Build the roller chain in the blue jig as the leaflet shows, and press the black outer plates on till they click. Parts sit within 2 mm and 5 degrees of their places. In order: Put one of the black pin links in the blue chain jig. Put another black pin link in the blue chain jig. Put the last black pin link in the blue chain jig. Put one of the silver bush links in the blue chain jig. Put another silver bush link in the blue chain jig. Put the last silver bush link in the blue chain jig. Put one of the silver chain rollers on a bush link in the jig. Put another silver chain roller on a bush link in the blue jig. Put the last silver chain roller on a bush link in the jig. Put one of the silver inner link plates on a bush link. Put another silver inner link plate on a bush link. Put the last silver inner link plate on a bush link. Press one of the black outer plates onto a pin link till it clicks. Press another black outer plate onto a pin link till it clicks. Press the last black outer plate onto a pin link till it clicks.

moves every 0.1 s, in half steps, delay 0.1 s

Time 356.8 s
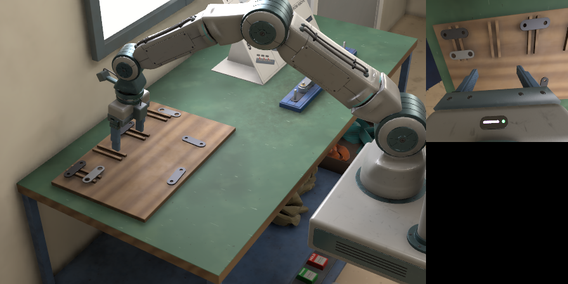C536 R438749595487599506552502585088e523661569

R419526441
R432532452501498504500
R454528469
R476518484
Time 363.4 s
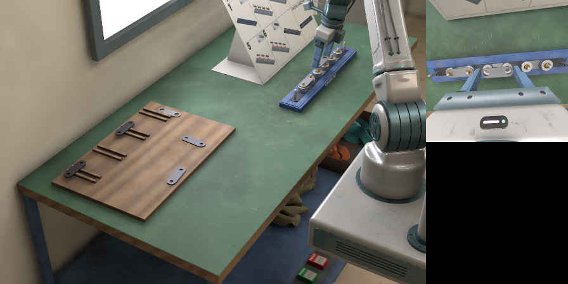C536 R579752706484598509554501584074e594647627

hold
R500502500
R499508501501500501500
R499510501
R500510500
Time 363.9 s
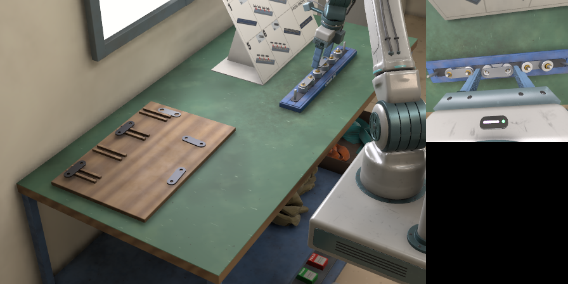C536 R579754706483598509554501584074e594648628

R501510499
R500512500
R500508500
R500506500
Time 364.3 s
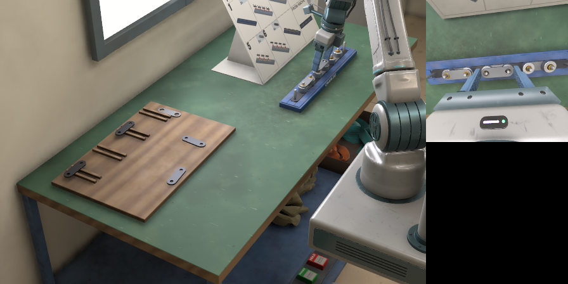C536 R579756706483598509554501584074e595649628

R500506500
R500506500
R500506500
hold
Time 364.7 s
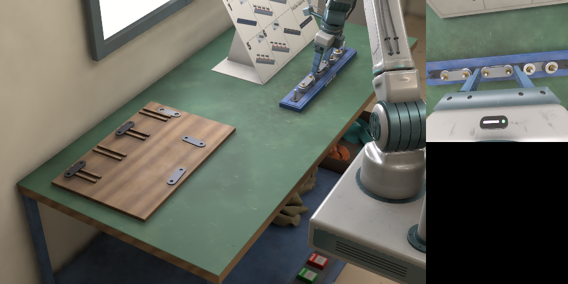C536 R579757706483598510554501584074e595649629

R500504500
hold
hold
R500500500500500500514
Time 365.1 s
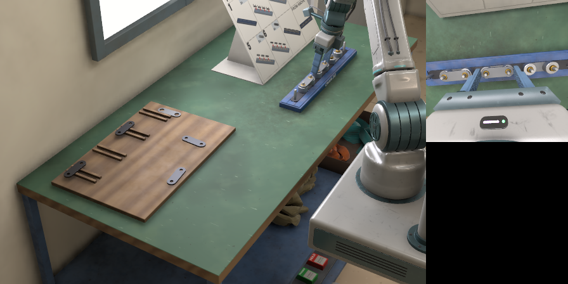C536 R579758706483598510554501584074e595649629

R500500500500500500512
hold
hold
R499498499
R499492499
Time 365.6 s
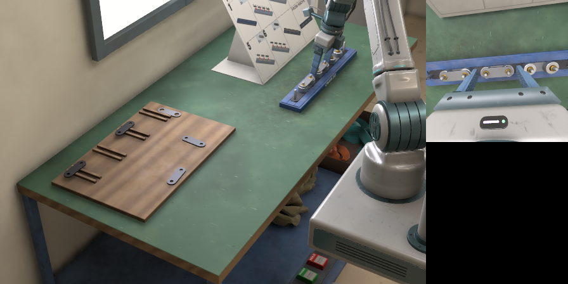C536 R579758706483598509554501584086e595649629

R499480499500502500500
R492464497499508499500
R476458490499514499500
R452466479499524499500
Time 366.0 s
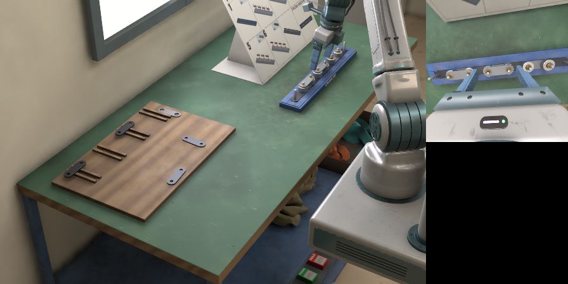C536 R578752706484598510557501582086e594647627

R431482469497532497505
R413492464497534494500
R403496459497534494497
R401498457497534497500
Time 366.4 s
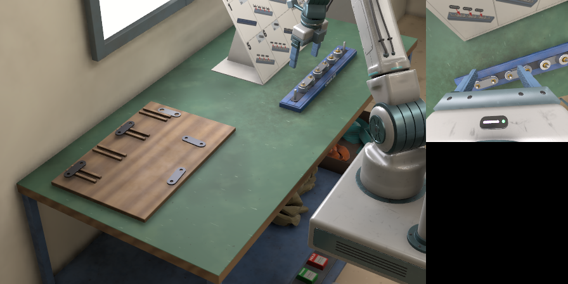C536 R559749698490599511576501565088e580643619

R403500457496536498500
R402500458496536498500
R401500457497534497500
R401500457497534497500
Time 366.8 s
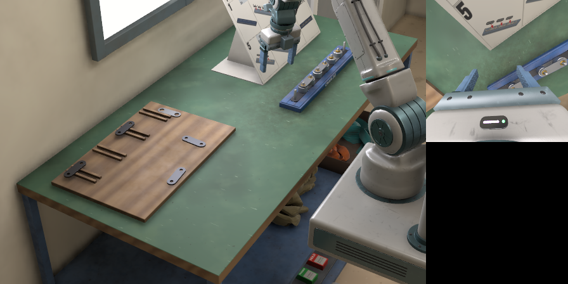C536 R538749688494599510590501543088e566643612

R402498458496534498500
R402498458496534498500
R402500455496534498500
R402500455496534501500
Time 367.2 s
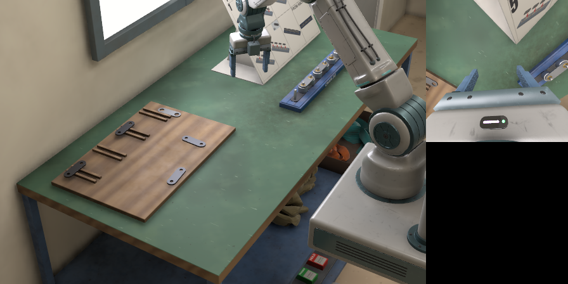C536 R518749679498600508598500519088e553647606

R401500457496534501500
R401500457496536501500
R401502457496534501500
R402506458496534501500
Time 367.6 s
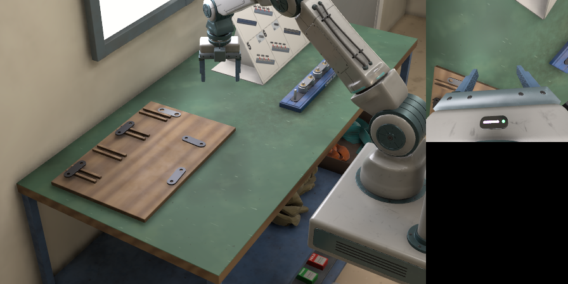C536 R497749669500600504600501493088e542653601

R402512458496534501500
R401524457496534501500
R405532458496534501500
R416536461497534503500
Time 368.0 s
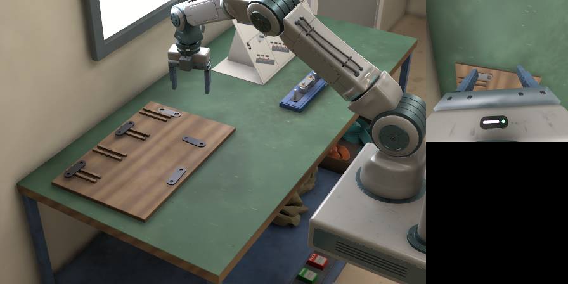C536 R476753660500600501595500468088e531664598

R433532470497530503500
R457520481497522503500
R479512492499514501500
R494504497
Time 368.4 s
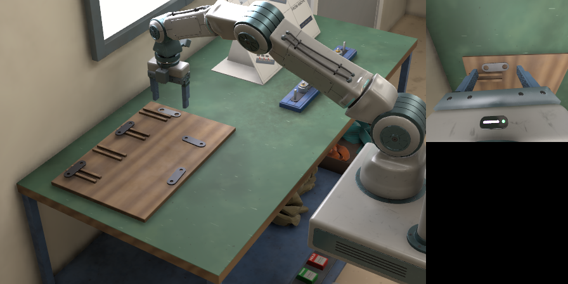C536 R466758656499600499588500452088e526671597

hold
hold
hold
R499508501499500501500
R496518501
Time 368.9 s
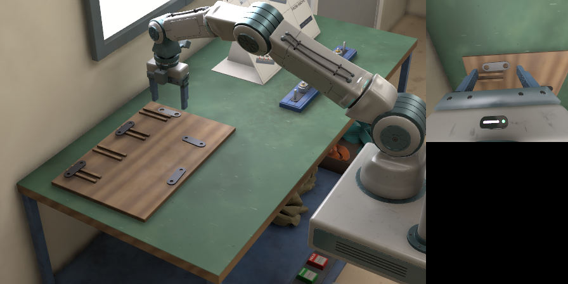C536 R466758655499600499587500451088e525672597

R496528501
R497530500
R500526500
R500518500
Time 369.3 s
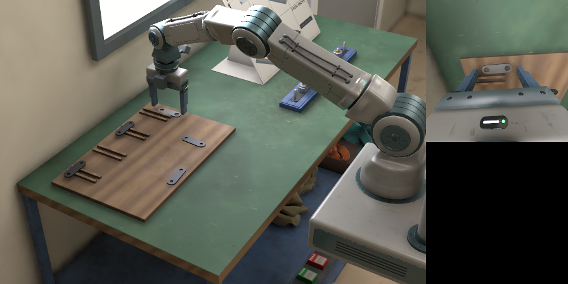C536 R465764656499600498587500451088e524675598

R500510500
R500506500
hold
hold
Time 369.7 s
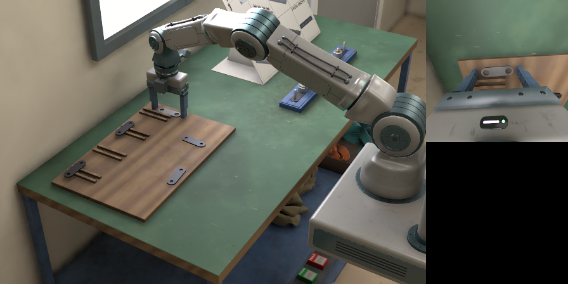C536 R465766656499600498587500451088e524676598

R500502500500500500476
hold
hold
hold
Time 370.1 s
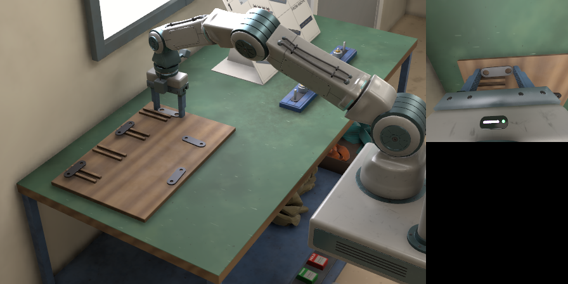C536 R465766656499600498587500451074e524676598

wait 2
R500496500
R500486500
R506464503500496500500e506482492
R517444509500490500500
R538436522500482500500
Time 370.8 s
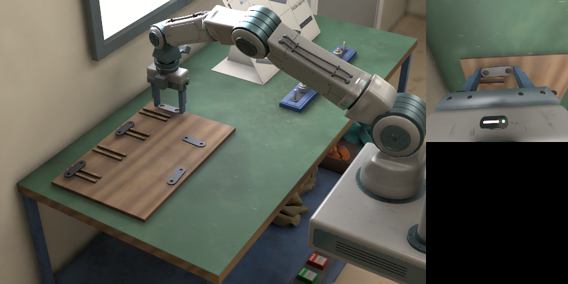C536 R466759656499600498589500454074e525672597

R561438535500476500500
R581456544500472500500
R591474549499470499500
R594490552500470497500
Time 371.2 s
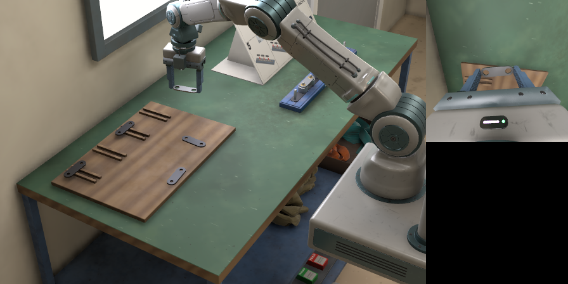C536 R482750665499600498596501473074e534662601

R594496552501470499500
R595500550500470500500
R596500552500472500500
R595500553499472499500
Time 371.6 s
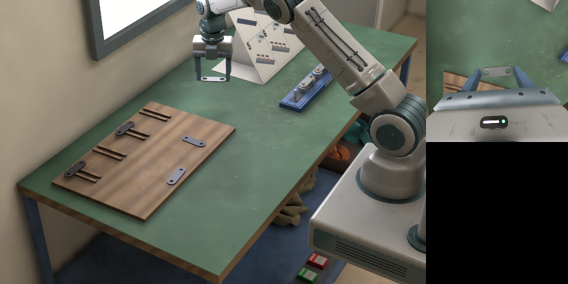C536 R502750676499600499600501495074e544656607

R595498550500472497500
R595500550501470499500
R594500552500470500500
R595500553500472500500
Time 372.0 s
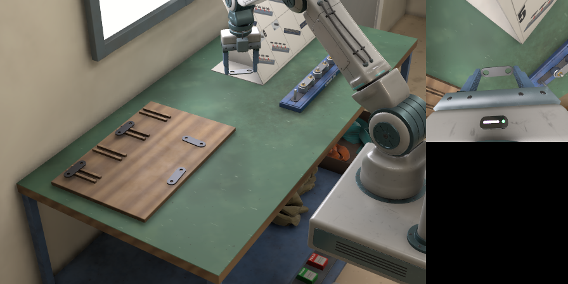C536 R522749687500600499599501517074e554653615

R595500553500472500500
R595500550500470500500
R595500550500470500500
R594500552500472500500
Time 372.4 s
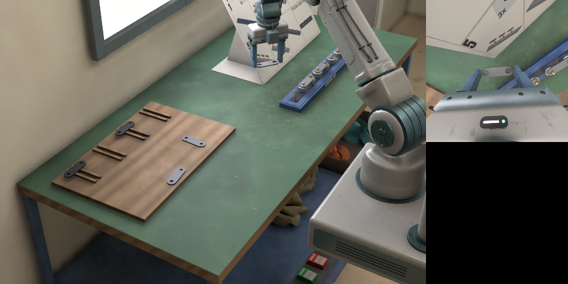C536 R542749699499600499593501538074e564653622

R594500552501472499500
R594500552501470499500
R594500552500470500500
R594498552500472500500e547524535
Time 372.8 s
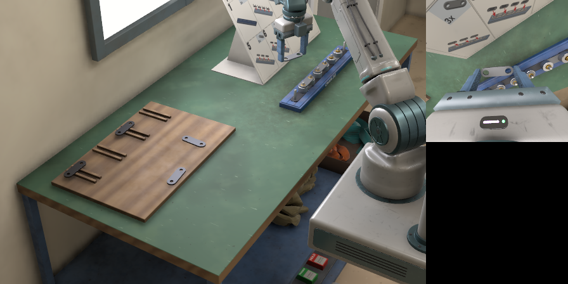C536 R562749710500600500582501557074e575656630

R594500552500472500500e547526535
R594502552500470500500e551530537
R592506550500470500500e554536537
R582512546500470500500e552540534
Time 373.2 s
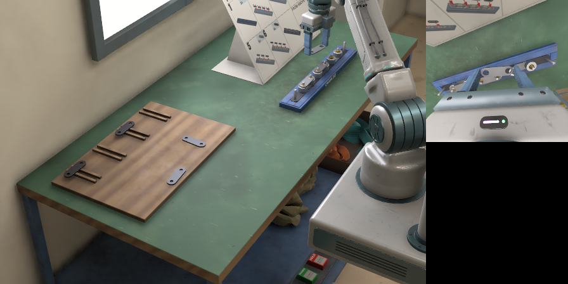C536 R582750721499600499568501573074e586663638

R568514537501472501500e545538529
R546512525501480501500
R525508515500486500500
R508504506
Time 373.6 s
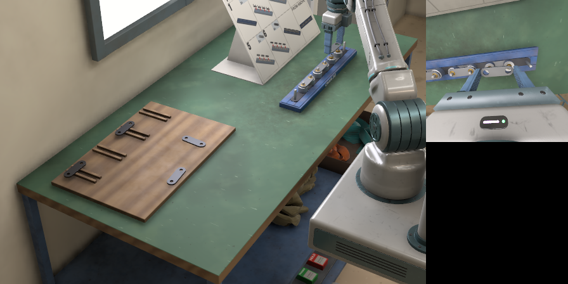C536 R593752727498600500557501582074e593669642

R503502500
hold
hold
hold
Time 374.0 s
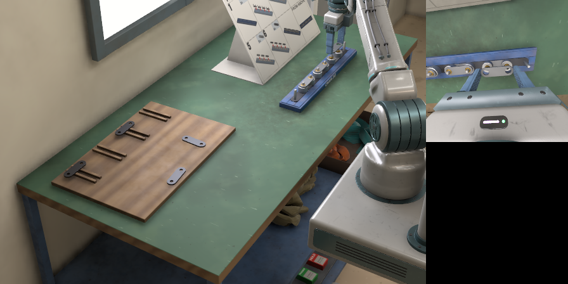C536 R594753727499600500555501584074e593670643

R500504500
R500508500501500501500
R500512500
R501512499
R501512499
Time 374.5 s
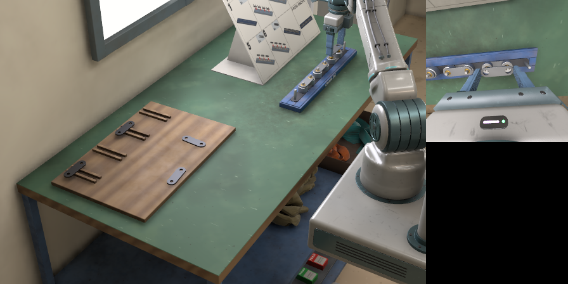C536 R594754727498600500555501584074e594670643

R500510500
R500506500
R500506500
R500506500
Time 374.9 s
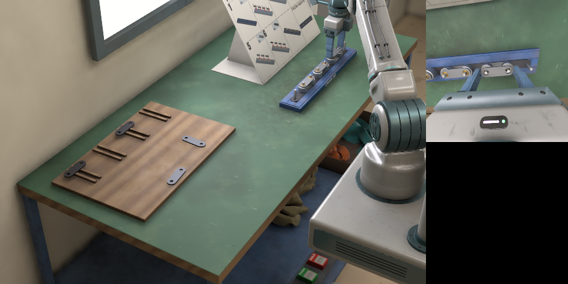C536 R594757727498600500555501584074e594671643

R500506500
R500506500
hold
R500502500
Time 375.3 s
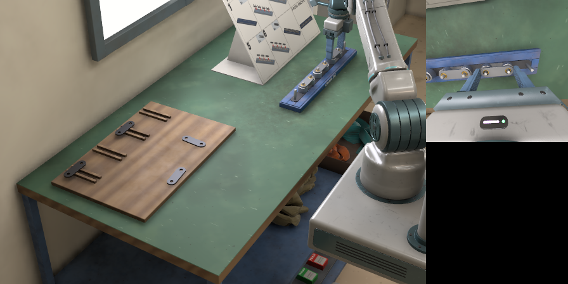C536 R594758727498600500555501584074e594672644

hold
hold
R500500500500500500514
R500500500500500500512
hold
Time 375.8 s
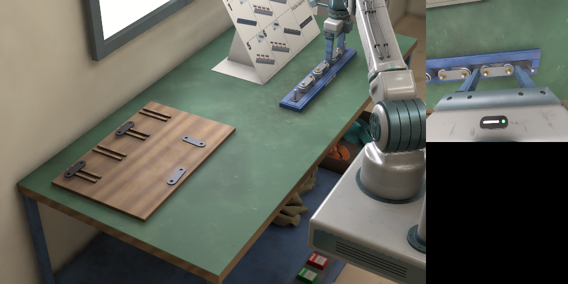C536 R594758727498600500555501584088e594672644

R500496500
R500488500
R496476496
R492464488
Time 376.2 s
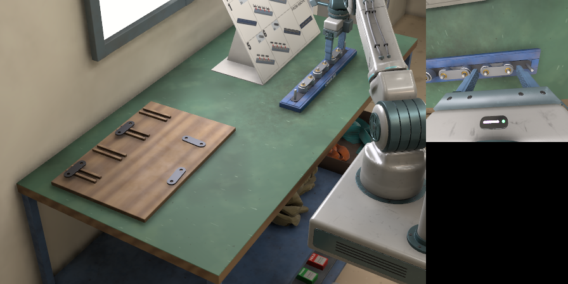C536 R594756727498600500555501584086e594670643

R481462474
R464472457500498500505
R449486438
R440494425500498500497
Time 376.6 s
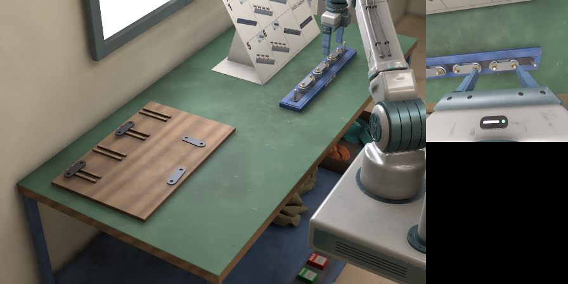C536 R589750722498600500554501584091e591663639

R434498419
R433498418499498499500
R434500419
R434500419
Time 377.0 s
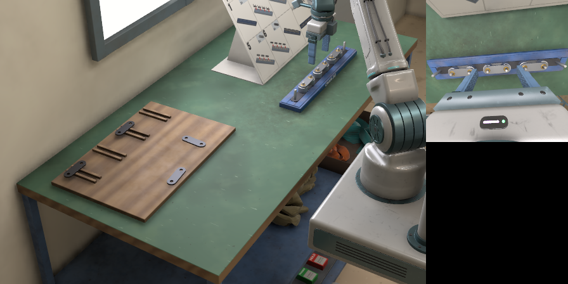C536 R574750703499600500553500585088e583648625

R434498419499498501500
R433498418
R434500419
R431500419499498499500
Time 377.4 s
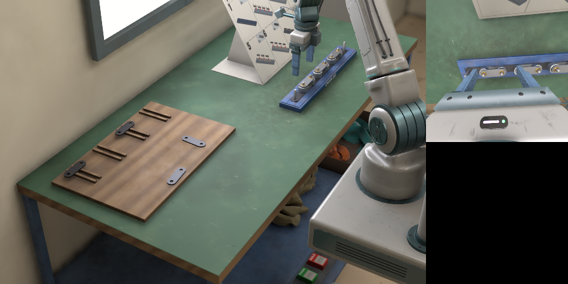C536 R560750686499600500552501585088e577640614

R431500419
R433500421500498500500
R434500419
R434500419499498501500
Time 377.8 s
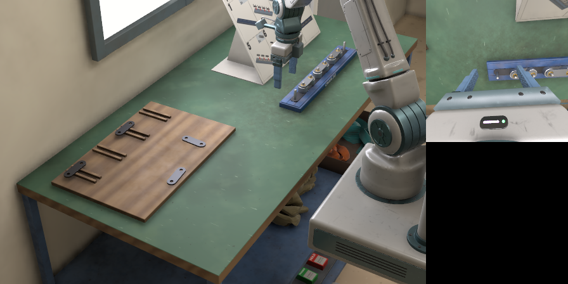C536 R547750671499600500551500586088e573636607

R431500419
R431498419499498499500
R433498418499498499500
R434500419499498501500
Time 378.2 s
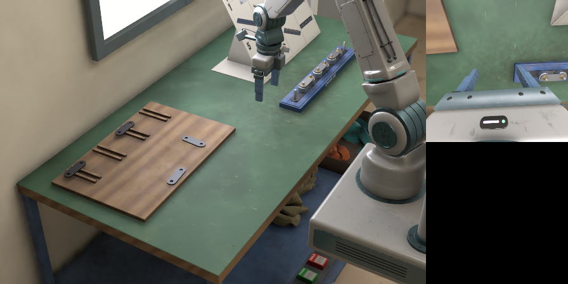C536 R531750651500600499550501587088e568633595

R433500421499498501500
R433500421500498500500
R431500419500498500500
R433500418500498500500
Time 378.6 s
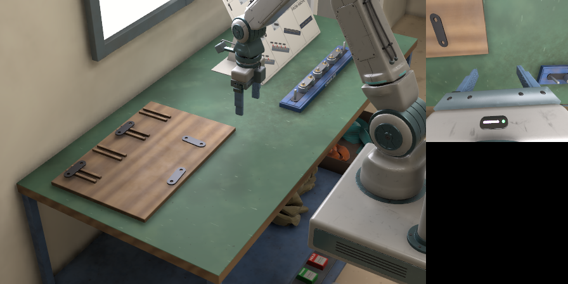C536 R518750636500600499549501587088e564632590

R434500419
R433500421499498501500
R431500419497498500500
R431500419499496499500
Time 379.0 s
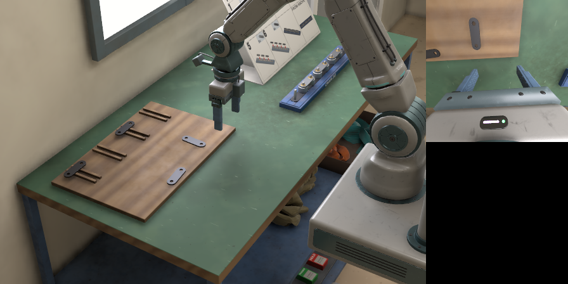C536 R502750616499600499547501588088e557632581

R431504419
R433506421
R434514419499498501500
R433526418
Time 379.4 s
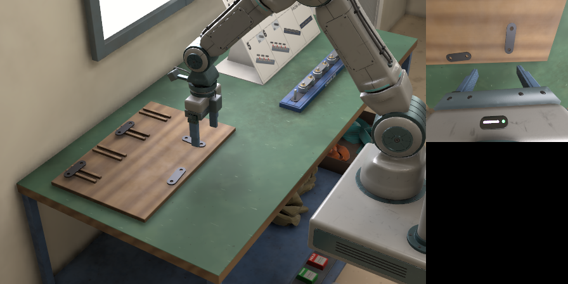C536 R488751599501600498546501589088e549636575

R437532425500498500500e448530466
R444534435
R459526451501498501500
R477518473
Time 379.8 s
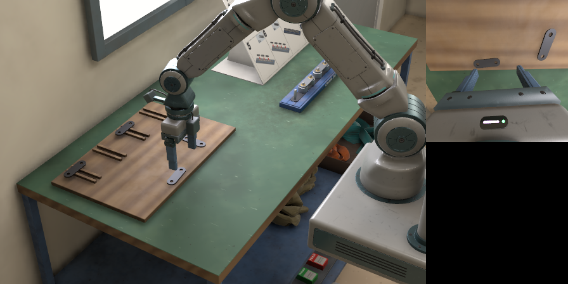C536 R475757583501600498545501589088e540642568

R489508488499498501500
hold
R500500500
hold
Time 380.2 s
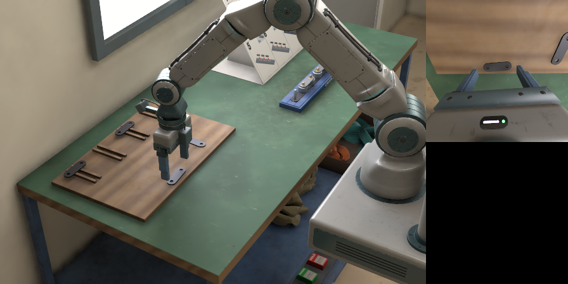C536 R473759581500600498544502590088e538643568

hold
R500504500
R501512499
R503520500
